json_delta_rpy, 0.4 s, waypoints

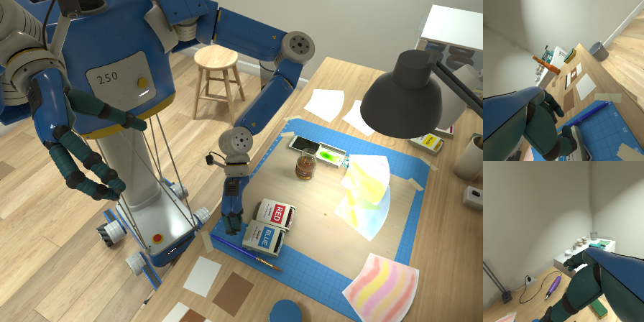R 540 -157 493, 53 54 -65, 73 -68 3, 96, tips 15 -12 123, 21 106 124, 4 106 125. L 516 48 58, 30 1 -95, -60 78 -18, 10, tips 18 -29 106, 18 -66 107, 6 -43 74. Camera 861 -236 795, -51 44 -73, 66 76 0

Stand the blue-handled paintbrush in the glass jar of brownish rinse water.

{"right": {"position": {"x": 0.0, "y": -0.2, "z": 0.0}}, "left": {"position": {"x": -2.8, "y": -5.6, "z": -3.1}, "rotation": {"roll": 3.7, "pitch": 7.5, "yaw": -16.1}, "thumb": {"thumb_x": -0.1, "thumb_y": 0.2, "thumb_z": 0.0}, "index": {"index_x": 0.3, "index_y": 0.8, "index_z": -0.5}, "middle": {"middle_x": -0.1, "middle_y": 0.0, "middle_z": 0.2}}}
